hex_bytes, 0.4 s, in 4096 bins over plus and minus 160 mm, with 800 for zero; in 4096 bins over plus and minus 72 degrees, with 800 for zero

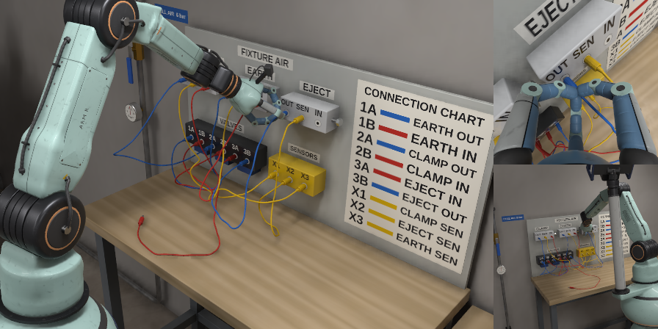R 86 556 1351, 77 58 27, -21 62 -76, 1, tips 0 -6 130, 9 5 133, -9 5 132. Base. Camera 880, 0 46 89, 100 0 0

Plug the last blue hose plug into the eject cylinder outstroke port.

7FD7B2858800800800FFF8008008008008008008008008007FC801800
